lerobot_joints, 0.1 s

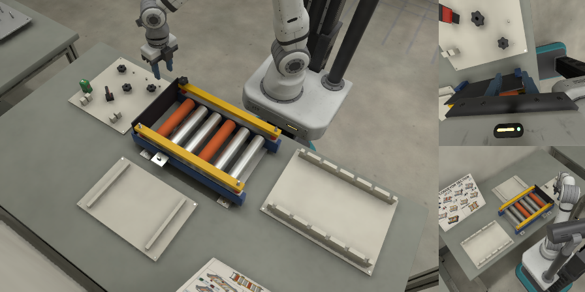R joints 48 11 116 0 53 50, 349 -321 953, 0 0 -100, -99 15 0, 44. Torso joints 416. Base. Camera 910 269 1722, -46 -29 -84, -56 83 2
{"j1.pos": 48.1, "j2.pos": 11.3, "j3.pos": 116.2, "j4.pos": 0.1, "j5.pos": 52.6, "j6.pos": 50.3, "grip.pos": 40, "t1.pos": 416.2, "forward.pos": 0.0, "left.pos": 0.0, "turn_left.pos": 0.0}

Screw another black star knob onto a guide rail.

{"j1.pos": 50.1, "j2.pos": 17.2, "j3.pos": 114.1, "j4.pos": 0.1, "j5.pos": 48.6, "j6.pos": 29.5, "grip.pos": 40, "t1.pos": 416.2, "forward.pos": 0.0, "left.pos": 0.0, "turn_left.pos": 0.0}
